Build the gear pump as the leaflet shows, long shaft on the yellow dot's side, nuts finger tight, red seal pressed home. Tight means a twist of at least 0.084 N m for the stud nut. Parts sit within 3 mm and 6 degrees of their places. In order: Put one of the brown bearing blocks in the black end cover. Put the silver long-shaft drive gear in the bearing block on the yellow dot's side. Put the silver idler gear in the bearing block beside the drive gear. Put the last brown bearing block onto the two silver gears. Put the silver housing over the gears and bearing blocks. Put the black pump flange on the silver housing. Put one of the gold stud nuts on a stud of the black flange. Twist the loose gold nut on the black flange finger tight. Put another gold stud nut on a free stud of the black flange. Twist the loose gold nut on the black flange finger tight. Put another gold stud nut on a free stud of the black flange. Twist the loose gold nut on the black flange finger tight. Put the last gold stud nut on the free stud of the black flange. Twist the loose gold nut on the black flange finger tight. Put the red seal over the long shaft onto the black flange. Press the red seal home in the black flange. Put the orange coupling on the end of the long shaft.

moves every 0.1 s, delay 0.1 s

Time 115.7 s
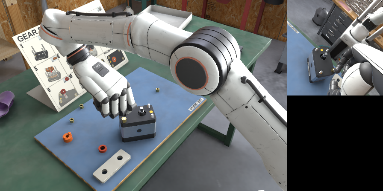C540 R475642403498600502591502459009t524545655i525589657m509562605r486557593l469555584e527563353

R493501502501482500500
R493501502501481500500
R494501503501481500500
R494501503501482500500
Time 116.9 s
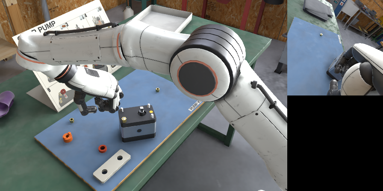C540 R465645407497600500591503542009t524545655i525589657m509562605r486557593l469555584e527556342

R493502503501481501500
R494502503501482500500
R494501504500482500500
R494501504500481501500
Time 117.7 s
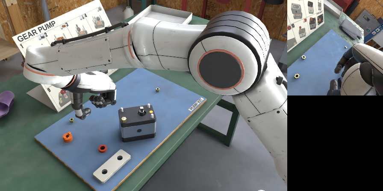C540 R459648411497600499551502586009t524545655i525589657m509562605r486557593l469555584e533548337

R495501503500482501500
R495501503500481501500
R494501503501481501500
R494501504501482501500
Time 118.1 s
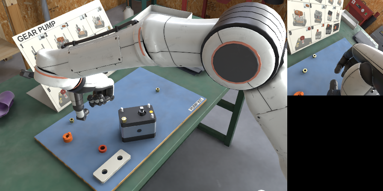C540 R456649412498600498528502596009t524545655i525589657m509562605r486557593l469555584e537544336

R494501504500482501500
R495501504500482501500
R495501504500481501500
R494501503500481501500
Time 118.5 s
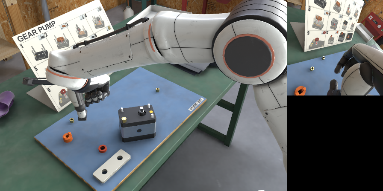C540 R453650414499600497496503600009t524545655i525589657m509562605r486557593l469555584e540542336

R494502503500482501500
R494501504501482502500
R494501504500482501500
R494502504500482501500
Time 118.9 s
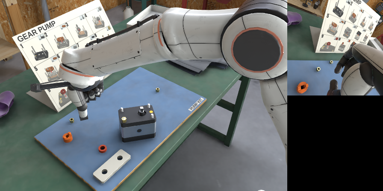C540 R450651415499600497472503596009t524545655i525589657m509562605r486557593l469555584e543541337

R494502504500482501500
R495501504500481501500
R495501505500482502500
R494502504500482502500
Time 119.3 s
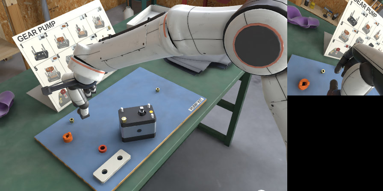C540 R446652417500600497443502582009t524545655i525589657m509562605r486557593l469555584e544541340

R494503504499482501500
R494502504499482501500
R495501504500483501500
R495501504500483501500
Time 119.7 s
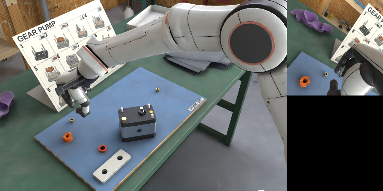C540 R443653419501600498425502566009t524545655i525589657m509562605r486557593l469555584e544543343

R494502504499483501500
R492501505499483502500
R491505505499484502500
R491512505499486501500
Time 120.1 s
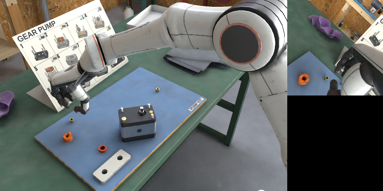C540 R440654421501600498411502545009t524545655i525589657m509562605r486557593l469555584e542546349

R492514503499491501500
R496507502499496501500
R500500500
hold
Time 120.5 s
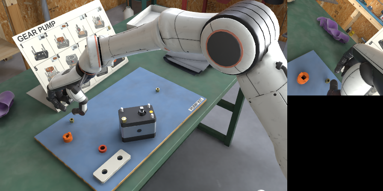C540 R437658422501600498407502537009t524545655i525589657m509562605r486557593l469555584e540550352

hold
R501507500
R502515499
R502520498
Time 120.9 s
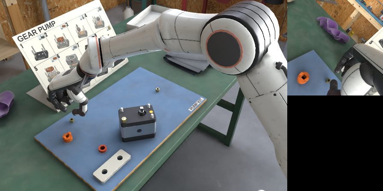C540 R438662422501600497407502537009t524545655i525589657m509562605r486558593l469555584e539551353

R500520498
R500517499
R501511500
R501504501
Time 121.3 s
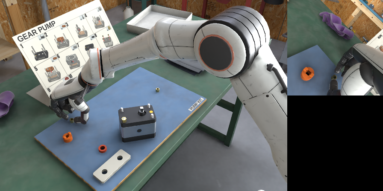C540 R437669422501600497407502537009t524545655i525589657m509562605r486558593l469555584e537554354

R501501500
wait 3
Rt500502500i500497500
Rt500505500i500495500
hold
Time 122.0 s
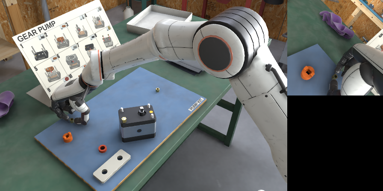C540 R437670422501600497407502537007t524546655i525588657m509562605r486558593l469555584e537554355

Rt500503500i501495500
Rt500502500i501495500
Rt500502500i501495500
Rt500499500i500499500
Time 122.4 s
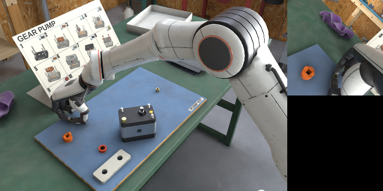C540 R437670422501600497407502537001t524550655i526582657m509562605r486557593l469555584e537554355

Rt500501499i500498499m500500499
Rt500504497i500496497m500500496r500500496l501501497
Rt501505497i501495497m500500495l501501496
Rm500500495r500500496
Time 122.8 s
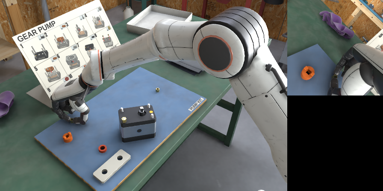C540 R438670422501600497407502537000t524551654i526581656m509562601r486558590l470556581e537554355

Rt501505499i501495498m500500495r500500496l501501496
Rm500500496r500500496
Rm500500496r499501496l501501497
Rm500500496r499501496l500501497
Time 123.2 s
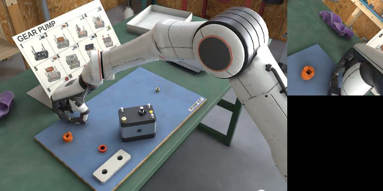C540 R438670422501600497407502537000t525551654i526581656m509562596r486558585l470557577e537554355

R501498500m500500496r500501496l500501497
R501492500m500501496r500501496l500501497
R501484500
R501473500m500502498r499502498l500501498
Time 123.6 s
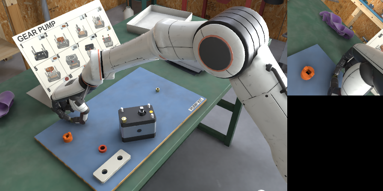C540 R437668422501600497407502537000t525551654i526581656m509562591r486559581l470558573e538553354

R503465500
R510458499
R520458498500498500500
R533468498500493500500
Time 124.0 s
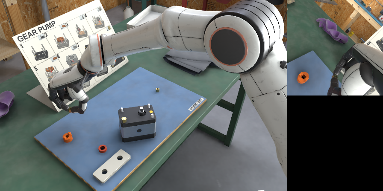C540 R442650422500600498407501536000t525551654i526581656m509564590r486560580l469559572e545545349

R545481498499488499500
R552491497499485499500
R553494496499484499500
R553496496499484499500
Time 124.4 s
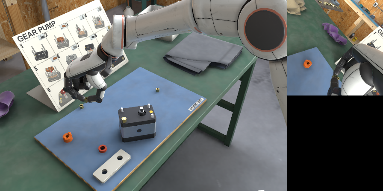C540 R462644421501600499401501517000t525551654i526581656m509564590r485560580l469559572e556538346

R552497497498483499500
R551496496498483499500
R551495496498484499500
R549494496499485498500
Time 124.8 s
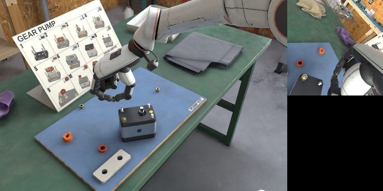C540 R481642419500600500400500495000t525551654i526581656m509564590r485560580l469559572e565535345

R546495497498486498500
R539496497498489498500
R533498497498492498500
R521503497
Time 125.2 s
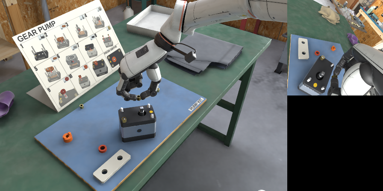C540 R499640418501600500403501477000t525551654i526581656m509564590r485560580l469559572e571533344

R512508498499498499500
R505507499
R502503499
R501500499
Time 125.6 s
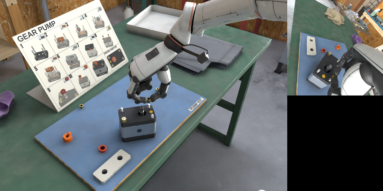C540 R503643418501600499403501475000t525551654i526581656m509564590r485560580l469559572e571533345

hold
hold
R501502499499500501500
R501504499499500502500
